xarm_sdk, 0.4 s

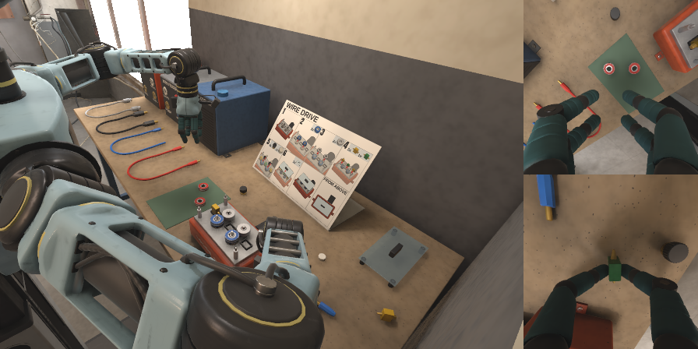R 351 -348 860, 0 0 -100, -95 -30 0, 9, tips 19 -8 131, 19 17 132, -19 66 131, -19 -66 131. L 438 149 1042, 0 0 -100, -64 -77 0, 28, tips 19 22 131, 19 -22 131, -19 -21 131, -19 22 131. Base. Camera 92 -562 1456, 55 60 -58, 76 -65 6
right.set_servo_cartesian([350.5, -347.6, 859.9, 179.9, 0.2, -72.3])
right.set_gripper_position(69)
right.move_thumb(18.6, -8.3, 131.1)
right.move_index(18.6, 17.0, 131.8)
right.move_middle(-18.6, 65.8, 131.2)
right.move_ring(-18.6, -65.7, 131.2)
left.set_servo_cartesian([438.2, 149.4, 1041.6, -179.8, 0.0, -39.8])
left.set_gripper_position(212)
left.move_thumb(18.7, 21.8, 130.9)
left.move_index(18.6, -22.2, 130.9)
left.move_middle(-18.6, -21.3, 130.7)
left.move_ring(-18.6, 21.8, 130.8)
base.move(0.0, 0.0, 0.0)

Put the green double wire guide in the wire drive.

right.set_servo_cartesian([352.1, -349.5, 934.9, 179.8, 0.3, -72.3])
right.set_gripper_position(0)
right.move_thumb(18.6, -1.2, 128.0)
right.move_index(18.6, 5.4, 127.8)
right.move_middle(-18.6, 65.7, 131.2)
left.set_servo_cartesian([438.1, 149.5, 1041.7, -179.8, -0.1, -39.8])
left.set_gripper_position(214)
left.move_thumb(18.7, 21.5, 131.0)
left.move_index(18.6, -23.2, 130.9)
left.move_middle(-18.6, -20.8, 130.1)
left.move_ring(-18.6, 21.0, 131.2)
base.move(-0.1, 0.0, 0.0)
